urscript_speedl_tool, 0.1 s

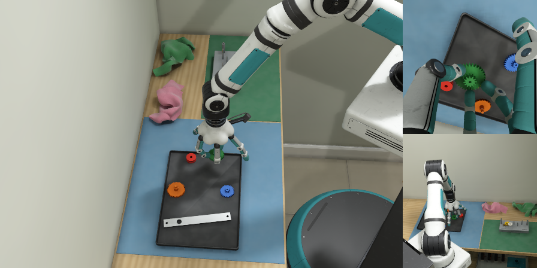R 11 1218 916, 0 100 0, -55 0 -84, 35, tips 0 -24 147, 90 -29 145, 16 22 147, -16 21 147, -96 -31 142. Camera 1307, -2 78 63, 100 3 0

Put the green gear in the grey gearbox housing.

speedl(in_tool([-0.043, -0.075, -0.145, 0.00, -0.01, 0.40]), a=5)
rq_move(222)
set_thumb([0.000, 0.000, 0.000])
set_index([0.000, 0.000, 0.000])
set_middle([0.000, 0.000, 0.000])
set_ring([0.000, 0.000, 0.000])
set_little([0.000, 0.000, 0.000])
